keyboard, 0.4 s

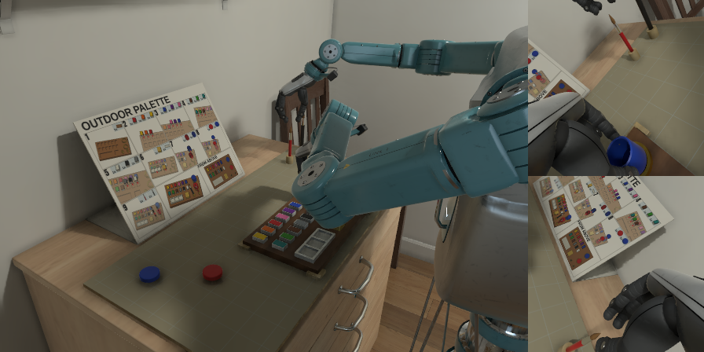R 86 394 1166, 0 100 0, -100 0 5, 21, tips 15 29 124, 24 65 126, 6 65 125. L 127 490 928, 10 99 -3, 67 -9 -74, 19, tips 15 -23 124, 16 -69 125, 6 -44 63. Base. Camera 554, 0 45 89, 100 0 0

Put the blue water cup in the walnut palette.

R> x1 L> d1 f4 i1 j5 x16
